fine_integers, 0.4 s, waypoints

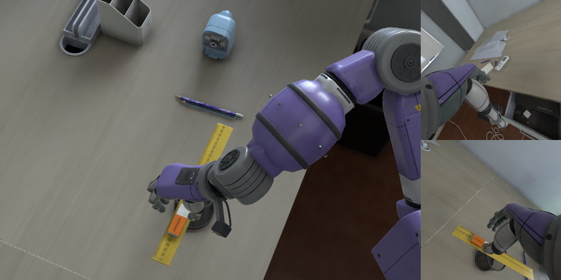R 450 -444 168, 0 0 -100, 71 -70 0, 40, tips 15 19 124, 23 74 125, 6 75 125, -10 40 66. L 480 -9 269, 0 0 -100, -100 0 0, 96, tips 15 12 123, 21 -106 124, 4 -106 125, -13 -107 122. Camera 616 14 1318, -21 -43 -88, -93 38 3
44961,-44384,16758,-28981,-12076,-47,4007,1514,1935,12448,2341,7427,12540,596,7457,12535,-1017,4017,6635,48006,-920,26918,22230,-22195,-10,9600,1505,1199,12308,2109,-10569,12423,397,-10622,12529,-1254,-10688,12155

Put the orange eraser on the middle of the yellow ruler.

44851,-44319,15456,-28980,-12082,-41,3086,1470,2259,12408,2342,7098,12540,594,7132,12484,-1017,4017,6535,48014,-914,26923,22236,-22197,-13,9600,1505,1199,12308,2109,-10568,12423,397,-10622,12529,-1253,-10688,12155
